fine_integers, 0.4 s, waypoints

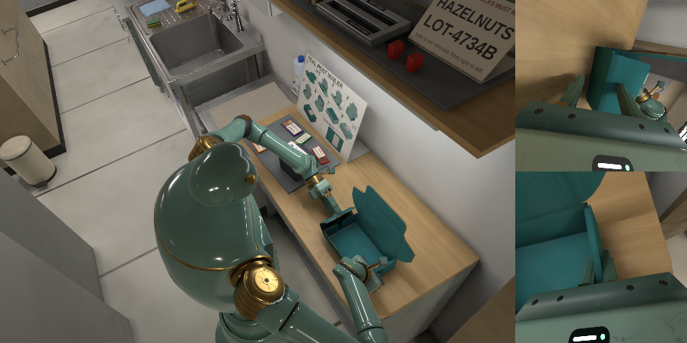R 440 -199 22, 60 7 -79, 11 -99 0, 9. L 416 61 59, 19 -83 -53, 5 -53 85, 59. Base. Camera 71 -570 1212, 10 63 -77, 93 -34 -16
44023,-19907,2161,-29381,-1620,-9949,886,41622,6122,5852,21235,1675,1702,5888,0,0,0

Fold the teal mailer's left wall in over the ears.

44026,-19706,2162,-29289,-1650,-10131,49,41754,4814,6063,21398,1732,1837,5862,-7,6,-3
